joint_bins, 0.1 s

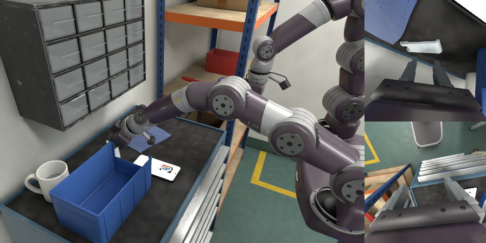R joints -21 7 -1 125 0 49 21, 341 -84 177, 0 0 -100, 0 100 0, 94. L joints -4 70 -7 62 -28 11 47, 764 161 49, 70 5 -71, -23 96 -16, 42. Torso joints 778. Camera 257 717 604, 33 -78 -53, -91 -42 6

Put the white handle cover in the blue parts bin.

128 128 128 128 128 128 128 255 129 128 127 128 159 133 84 146 128
